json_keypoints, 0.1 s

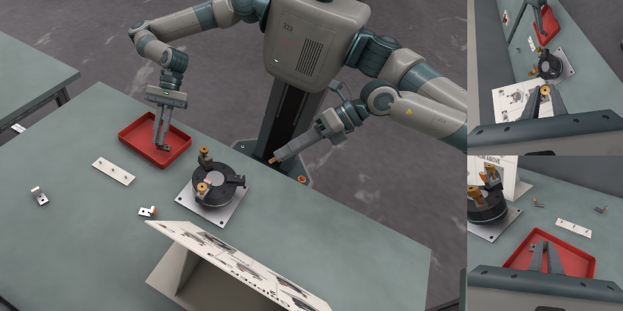R 593 -230 56, 69 27 -67, 36 -93 -1, 11. L 547 148 225, 50 -52 -69, -71 20 -67, 24. Base. Camera 1063 237 805, -58 -25 -77, -52 84 12
{"right": {"points": [510.3, -262.0, 136.1, 587.7, -215.4, 55.6, 598.6, -244.1, 55.4]}, "left": {"points": [486.8, 210.6, 307.5, 531.6, 152.4, 210.1, 562.9, 143.8, 239.5]}, "base": [0.0, 0.0, 0.000]}

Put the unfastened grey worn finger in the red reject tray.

{"right": {"points": [509.5, -262.0, 115.4, 589.1, -220.7, 35.1, 596.3, -239.5, 35.0]}, "left": {"points": [486.5, 210.7, 307.6, 539.8, 150.2, 218.2, 554.4, 146.2, 231.9]}, "base": [0.0, -0.1, 0.000]}
